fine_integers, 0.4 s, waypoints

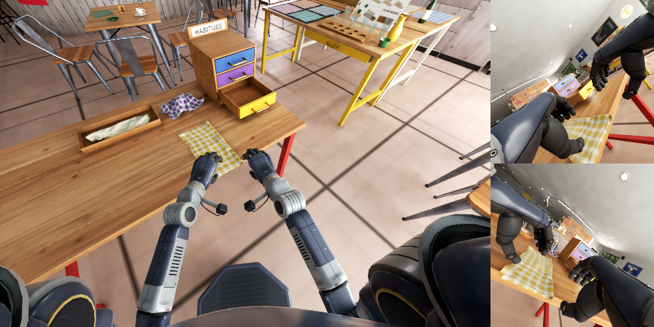R 495 -60 98, 60 22 -77, 72 26 64, 45, tips 15 17 124, 21 77 125, 4 77 125, -13 77 122, -27 80 109. L 494 60 97, 60 -22 -77, -72 26 -64, 44, tips 15 -17 124, 21 -76 125, 4 -77 125, -13 -77 122, -28 -79 109. Base. Head -6 54. Camera 103 -8 662, 58 -6 -81, -10 -100 0
49477,-6018,9844,15104,21583,7803,4471,1480,1715,12438,2113,7687,12532,358,7685,12546,-1267,7710,12188,-2736,7954,10929,49369,5988,9733,-15121,21558,-7823,4439,1500,-1715,12436,2129,-7625,12532,373,-7683,12535,-1298,-7696,12164,-2779,-7892,10936,0,0,0,-979,9494

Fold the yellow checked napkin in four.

49486,-6045,9834,15106,21591,7803,4452,1492,1727,12439,2107,7615,12531,362,7693,12543,-1263,7686,12190,-2745,7929,10927,49385,5961,9718,-15131,21563,-7815,4454,1508,-1689,12437,2125,-7594,12531,400,-7627,12529,-1296,-7713,12166,-2774,-7911,10934,1849,-11299,2380,-973,9493
